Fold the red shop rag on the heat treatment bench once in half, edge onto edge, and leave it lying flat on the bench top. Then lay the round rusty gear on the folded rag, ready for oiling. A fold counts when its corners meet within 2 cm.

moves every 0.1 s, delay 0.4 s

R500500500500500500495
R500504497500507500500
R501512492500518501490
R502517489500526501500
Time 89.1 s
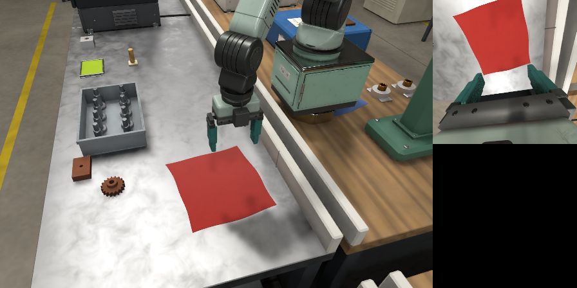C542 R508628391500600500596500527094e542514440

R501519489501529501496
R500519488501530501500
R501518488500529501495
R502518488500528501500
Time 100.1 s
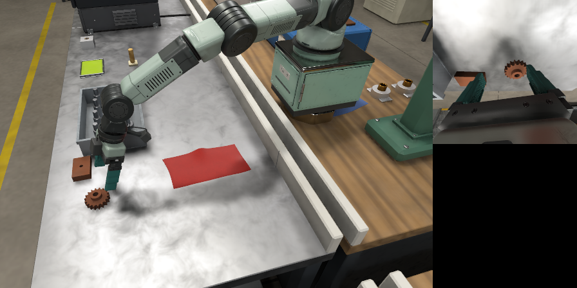C542 R420663396470594483552501414089e506576437

R486503477491498513500
R486504478491498513500
R490510485493499509500
R494517492497500505496
R498521496
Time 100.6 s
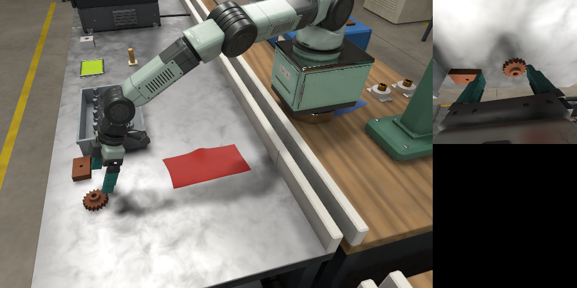C542 R418664392464591478553500415089e506577437

R500519498
R500511500499500500500
hold
hold
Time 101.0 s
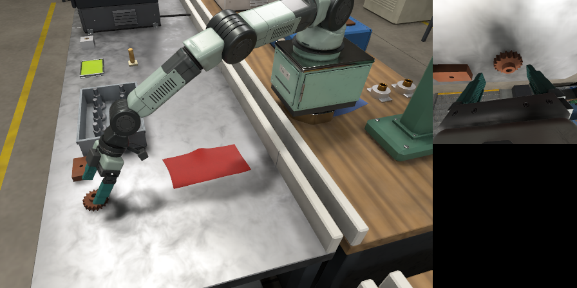C542 R414668386453583470554500416089e506582437

hold
hold
hold
R500500500500500500460
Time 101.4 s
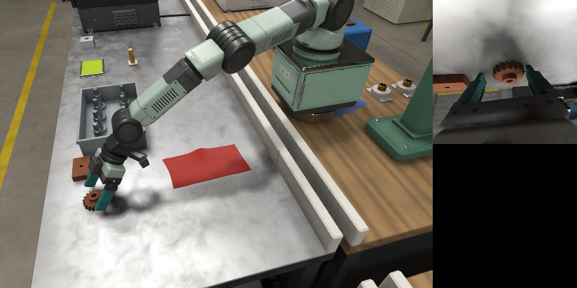C542 R414673385453583469554500416085e506588438

hold
hold
hold
hold
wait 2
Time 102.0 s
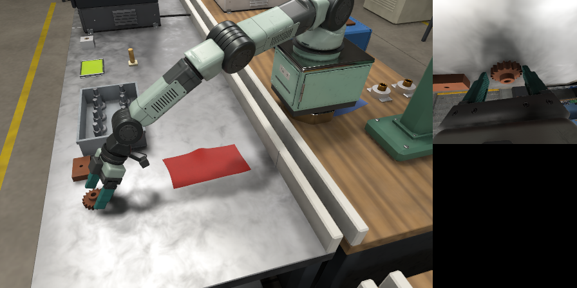C542 R414673385453583469554500416066e506588438

hold
R501483501
R504466502
R508456502
R517462507
R528473513
R538483517
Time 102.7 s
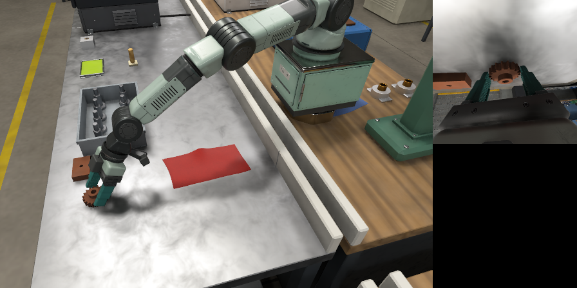C542 R414669386453583469554500416065e506585438

R546494521
R551497522
R554498524
R554498523
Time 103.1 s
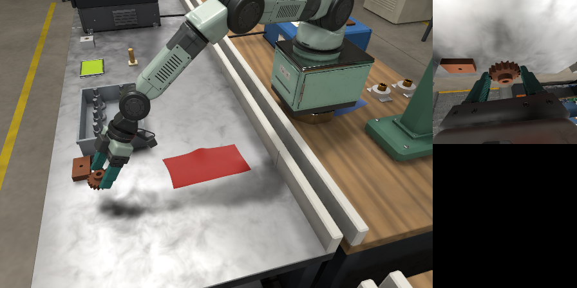C542 R421657388453582469554500416065e508562437

R554498524
R553499524e499478524
R553499524e500481522
R553500524e501485517
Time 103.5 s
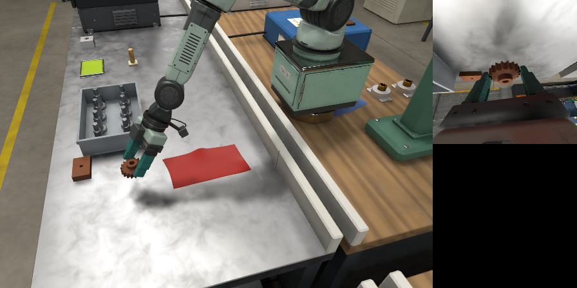C542 R441655397453582469554500416065e510543445

R551500523e502489512
R550503522e500494508
R541513519e494507502
R530522513e488518497
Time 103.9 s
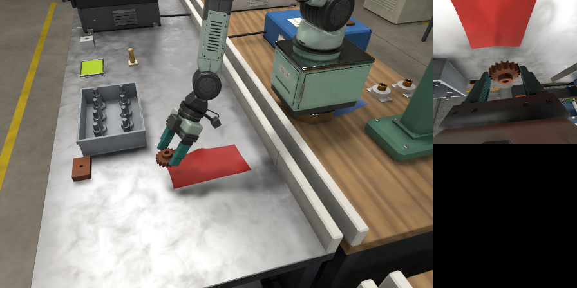C542 R466654408453582469554500416065e510533455

R517518507
R507507503
hold
hold
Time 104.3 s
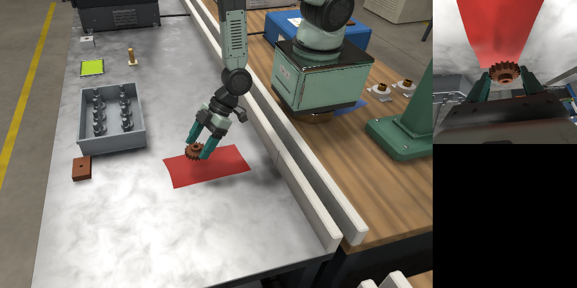C542 R484658416453583469554500416065e510530458

R499515500
R499529500
R501529501
R501517500
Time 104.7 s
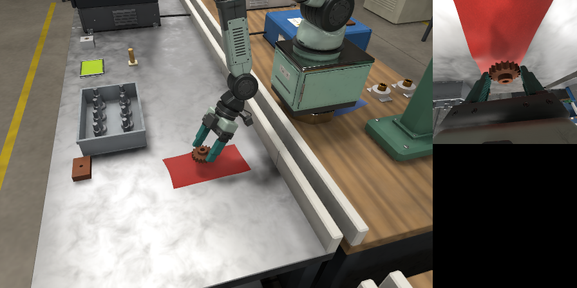C542 R487661417453583469554499416065e508534458

R501506500
hold
R500499500
hold
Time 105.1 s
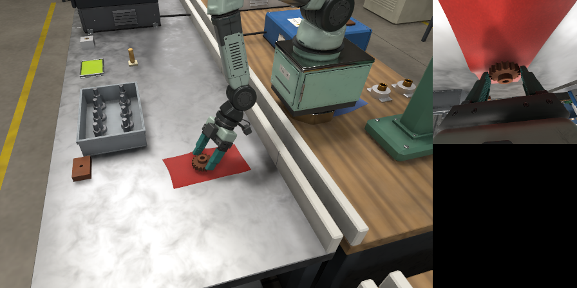C542 R487670417453583469554500416065e504543456

R500500500500500500521
hold
R500500500
hold
R500498500
R500485500e504486505
